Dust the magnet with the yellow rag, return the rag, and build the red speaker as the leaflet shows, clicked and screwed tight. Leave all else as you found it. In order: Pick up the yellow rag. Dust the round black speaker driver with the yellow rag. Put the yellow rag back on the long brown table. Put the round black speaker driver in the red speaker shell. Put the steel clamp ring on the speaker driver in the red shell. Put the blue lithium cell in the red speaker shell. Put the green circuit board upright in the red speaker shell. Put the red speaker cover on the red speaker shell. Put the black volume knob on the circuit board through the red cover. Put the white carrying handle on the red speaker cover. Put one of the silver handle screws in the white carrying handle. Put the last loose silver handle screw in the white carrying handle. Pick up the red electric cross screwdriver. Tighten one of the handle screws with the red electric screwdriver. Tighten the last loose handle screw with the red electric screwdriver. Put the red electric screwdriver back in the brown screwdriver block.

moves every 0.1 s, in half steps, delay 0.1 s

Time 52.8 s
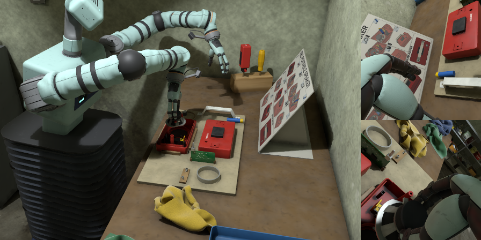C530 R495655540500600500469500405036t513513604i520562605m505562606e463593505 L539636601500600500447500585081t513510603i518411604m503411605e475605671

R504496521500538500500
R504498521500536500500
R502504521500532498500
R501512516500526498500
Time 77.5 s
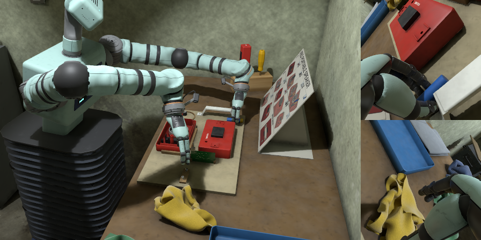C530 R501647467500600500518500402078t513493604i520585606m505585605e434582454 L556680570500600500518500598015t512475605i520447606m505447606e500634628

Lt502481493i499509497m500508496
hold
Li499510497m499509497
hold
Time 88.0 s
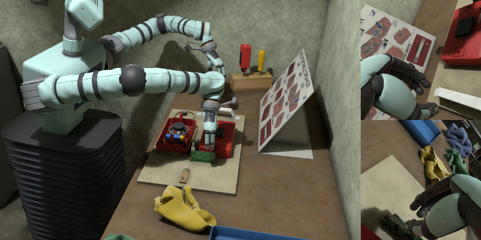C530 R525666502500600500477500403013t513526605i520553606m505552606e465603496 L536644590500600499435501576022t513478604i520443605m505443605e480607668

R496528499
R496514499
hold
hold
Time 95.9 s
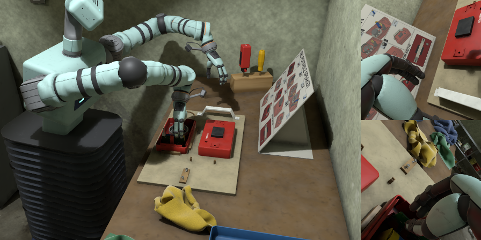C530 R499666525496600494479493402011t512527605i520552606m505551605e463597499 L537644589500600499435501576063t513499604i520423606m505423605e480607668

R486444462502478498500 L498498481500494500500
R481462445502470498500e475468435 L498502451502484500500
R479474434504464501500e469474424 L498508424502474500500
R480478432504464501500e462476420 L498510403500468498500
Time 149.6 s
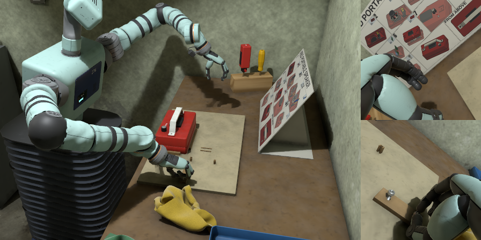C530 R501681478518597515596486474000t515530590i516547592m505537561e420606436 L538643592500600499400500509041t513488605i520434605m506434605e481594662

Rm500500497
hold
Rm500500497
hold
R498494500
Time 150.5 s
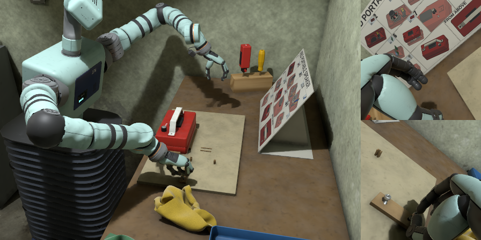C530 R501677478518597515596486474000t515529591i516546592m505538554e420605436 L538643592500600499400500509041t513488605i520434605m506434605e481594662

R500434539497500503500
R500426559495498505500
R499426571495498505500
R499430580497500505500e545454540
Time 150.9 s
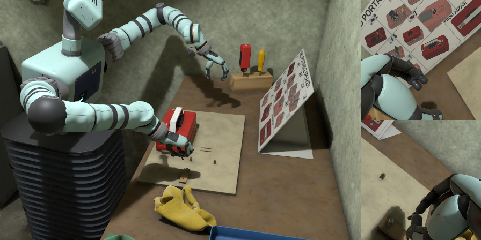C530 R501663487515598513596488475000t515529591i516546592m505538554e421597438 L538643592500600499400500509041t513488605i520434605m506434605e481594662

R498436584497500505500e547450547
R498448587495498505500
R498464596494498507500t501505498i501496498
R499478602496498507500
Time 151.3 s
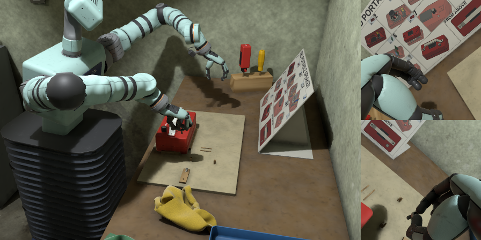C530 R501651506511599509597491476000t515529591i516545592m505538554e431587448 L538643592500600499400500509041t513488605i520434605m506434605e481594662

R499490602497498505500
R499496600495498505500
R499498602495498505500
R499496602497498505500
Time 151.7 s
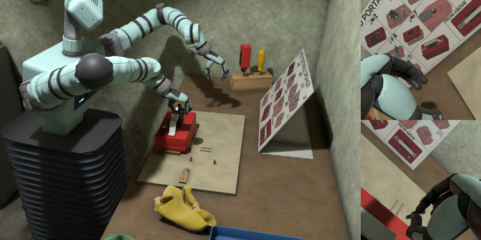C530 R501650529506600505597495477000t515530591i516545592m505538554e445582465 L538643592500600499400500509041t513488605i520434605m506434605e481594662

R497496600497498505500
R496496595497498503500
R497498589497498503500
R499504571497500503500
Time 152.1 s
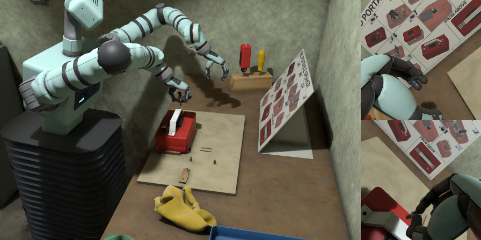C530 R501649551502600502598499478000t515530591i516545592m505538554e454580486 L538643592500600499400500509041t513488605i520434605m506434605e481594662

R498516547498500502500
R497528524
R496534507t500504498
R498536500i500497499m500499501
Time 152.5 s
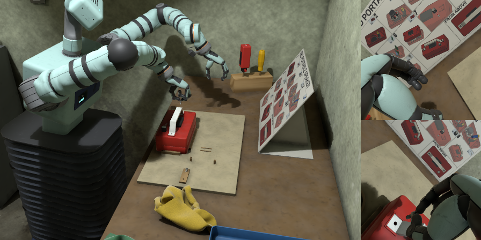C530 R501655561500600500598500478000t515530591i516546592m505538554e458583499 L538643592500600499400500509041t513488605i520434605m506434605e481594662

R498534498t500503498m500499502
R496522499
R496508499m500500502
hold
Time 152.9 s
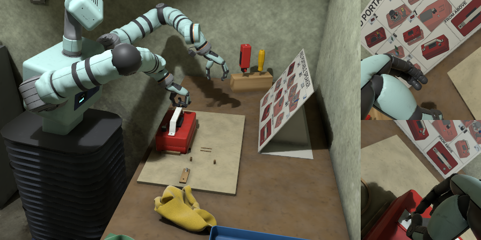C530 R501661561500600500598500478000t515530590i515546593m505537556e460587500 L538643592500600499400500509041t513488605i520434605m506434605e481594662

hold
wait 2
R498498498
R497498495
hold
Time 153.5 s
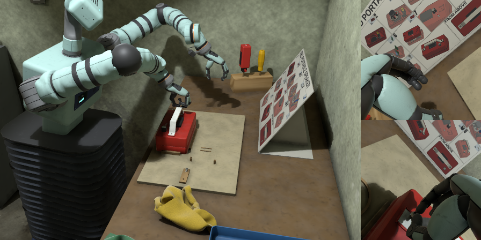C530 R501661560500600500598500478000t515530590i515546593m506537557e460587500 L538643592500600499400500509041t513488605i520434605m506434605e481594662

hold
R498496500
hold
R496496499499500496500
R497498497495500487500
R497498497494500482500
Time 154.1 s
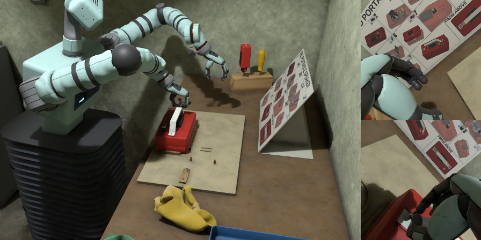C530 R501661560501600500598499478000t515530590i515546593m506537557e460587500 L538643592500600499400500509041t513488605i520434605m506434605e481594662

R496496499494500482500
R496498499495500487500
R498500500495500493500
R498502500
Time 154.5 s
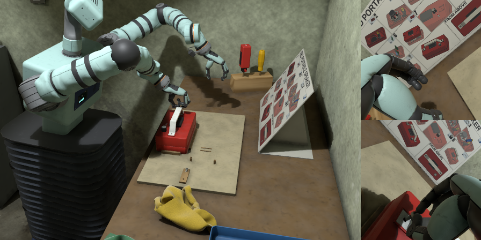C530 R501661560514599495597486479000t515530590i515546593m506537557e459584504 L538643592500600499400500509041t513488605i520434605m506434605e481594662

R498502500
R498502500
R498502500
R496502499
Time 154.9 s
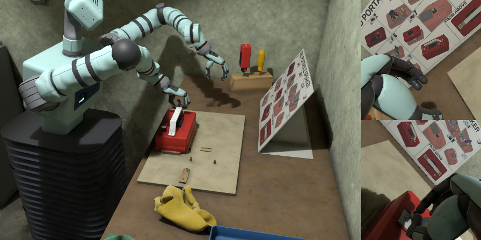C530 R501663560514599494597485479000t515530590i515546593m506537557e459585505 L538643592500600499400500509041t513488605i520434605m506434605e481594662

R496502499
R498502500
hold
hold
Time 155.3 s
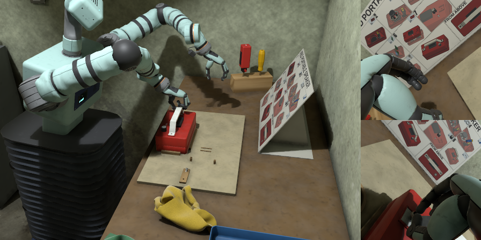C530 R501664560514599494597485479000t515530590i515546593m506537557e460585505 L538643592500600499400500509041t513488605i520434605m506434605e481594662

hold
Rt500501500i500498499
Rt499500500i500499500
Rt500499500i500501500
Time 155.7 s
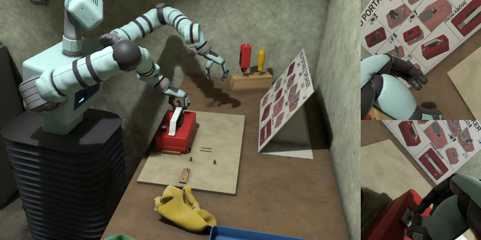C530 R501664560514599494597485479000t515530590i515546593m506537557e460586505 L538643592500600499400500509041t513488605i520434605m506434605e481594662

Rt500498500i500502500
Rt501497500i500504500
Rt500492501i499510499m500500502
Rt500493500m500500504
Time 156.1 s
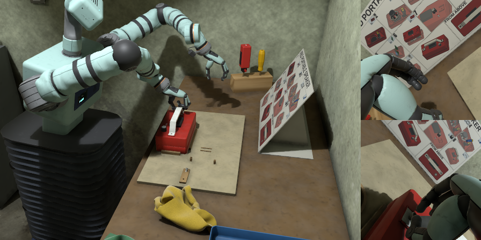C530 R501664560514599494597485479002t515527591i515549593m505537557e460586505 L538643592500600499400500509041t513488605i520434605m506434605e481594662

Rt499496500m500500504
Rm500500503
hold
Rm500500501
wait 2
R498488498503500505500
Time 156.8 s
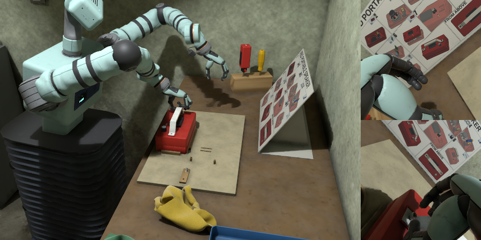C530 R501664560514599494597485479011t514522591i514557592m505537562e460586505 L538643592500600499400500509041t513488605i520434605m506434605e481594662

R498480498506500511500
R498476498507500516500
R499474496507500516500
R498478498506500511500
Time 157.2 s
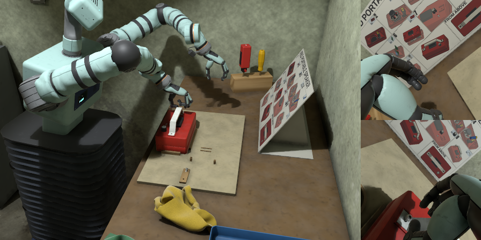C530 R501661560507600497597493478012t514522591i514557592m505537562e459585502 L538643592500600499400500509041t513488605i520434605m506434605e481594662

R500484498505500507500
R498490498501500504500
hold
R498496500
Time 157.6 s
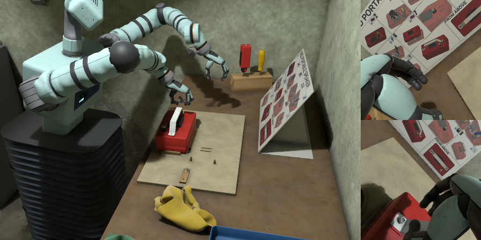C530 R501658560500600500598500478012t514522591i514557592m505537562e459584499 L538643592500600499400500509041t513488605i520434605m506434605e481594662

hold
R498494498t500501500i500499500
R498476491
R501460478500500502500
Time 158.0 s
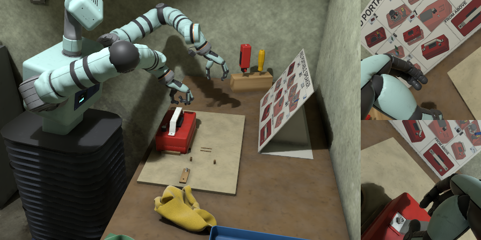C530 R502657560500600500598500478011t514523591i514556592m505537562e459584499 L538643592500600499400500509041t513488605i520434605m506434605e481594662

R506470444499500506500
R511488412498500508500
R514496399498500510500
R516498397496500511500e480512422
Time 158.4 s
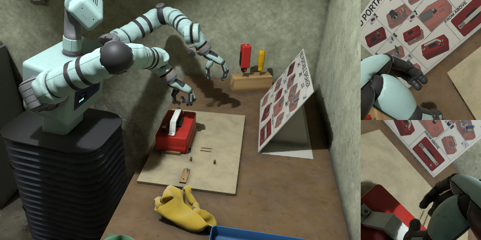C530 R504652546496600499598504478010t514523591i515556592m505537562e456581488 L538643592500600499400500509041t513488605i520434605m506434605e481594662

R516500397496500509500
R512504398496500509500
R507510399496500511500
R505522401496500511500
